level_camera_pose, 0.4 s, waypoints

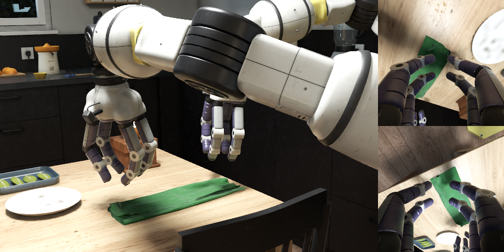R 82 369 1359, -10 100 -1, 17 0 -99, 50, tips 29 -38 234, 29 38 235, -29 38 235, -29 -38 235. L -182 372 1178, 5 99 10, -89 -1 46, 34, tips 29 30 235, 29 -29 234, -29 -30 234, -29 30 234. Camera 1232, 0 21 98, 100 2 0
R520592590490600499517500401050t500500500i500500500m500500500r500500500 L455593545505599510411499546034t500500500i500500500m500500500r500500500

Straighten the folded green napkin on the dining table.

R519602588491599496543500410050 L457603545507599509422500562035i500499500m500499500r500501500
